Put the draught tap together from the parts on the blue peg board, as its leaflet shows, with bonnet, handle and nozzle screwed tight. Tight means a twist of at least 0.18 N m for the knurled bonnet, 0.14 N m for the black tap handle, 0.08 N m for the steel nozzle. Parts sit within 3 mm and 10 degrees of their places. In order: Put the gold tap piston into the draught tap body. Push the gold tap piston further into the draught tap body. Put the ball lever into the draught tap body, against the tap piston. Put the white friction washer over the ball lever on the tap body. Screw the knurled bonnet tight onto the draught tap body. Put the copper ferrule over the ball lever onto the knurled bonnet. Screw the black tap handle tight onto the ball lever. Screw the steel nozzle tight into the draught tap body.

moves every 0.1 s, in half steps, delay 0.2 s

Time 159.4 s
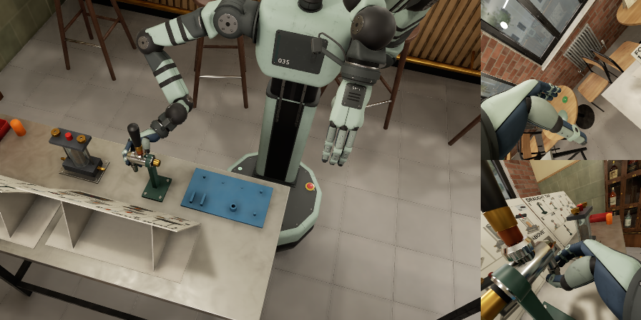C555 R426755421485542411401500517024t512521605i520558605m505558605r492534554e434713510 L546644363500600500527500596081t513510603i518411604m503411605r489410602e594612440

R502500505501520502500e589592513
R499500507501512502500
hold
Re508506499
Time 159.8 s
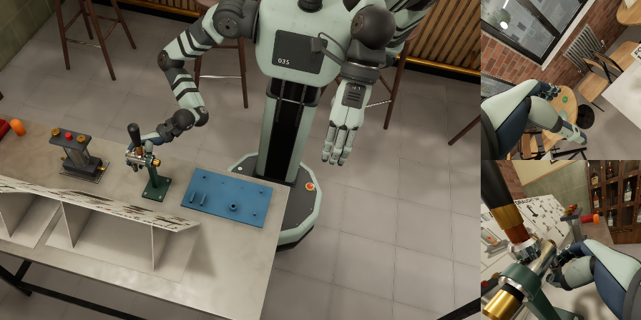C555 R427755421472542414405500531024t512521605i520558605m505558605r492534555e450732512 L546643364500600500527500596081t513510603i518411604m503411605r489410602e594612440

hold
hold
Rt500503500i500497500m500498500
R504498500500496500500t500506500i500495500m500495500
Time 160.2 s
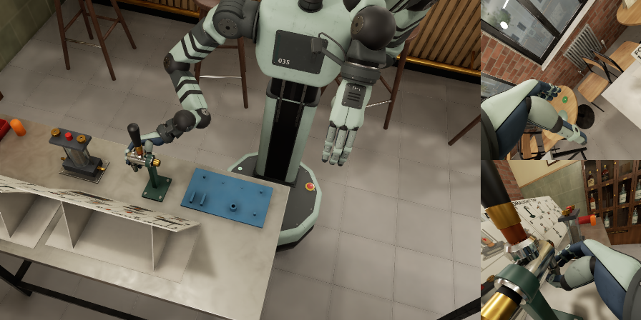C555 R426755421470542414406500533024t512521605i520558605m505558605r492534555e452734512 L546643364500600500527500596081t513510603i518411604m503411605r489410602e594612440

Ri500495500m500495500
Rt500505500i500499500m500495500
Rt500502499i500498499m500499499
R502498499500496500500t501509497i499495498m500497498r500500499
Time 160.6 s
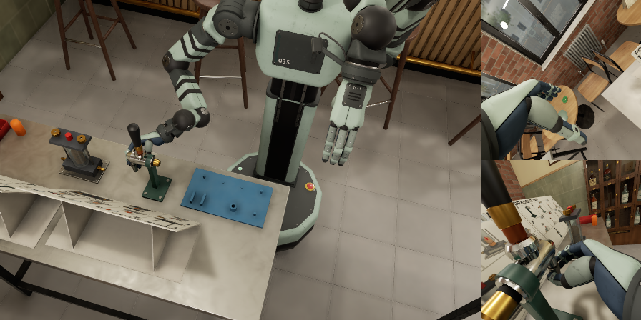C555 R426755421471542414405500531018t512524605i520555606m505554605r492534555e451733513 L546643364500600500527500596081t513510603i518411604m503411605r489410602e594612440

R496496502499476503500t501515495i499492498m500494497r500500497
R493496503499452503500t502518494i499490497m499492497
R491496504498438501500
R493496503499430498500r500500498
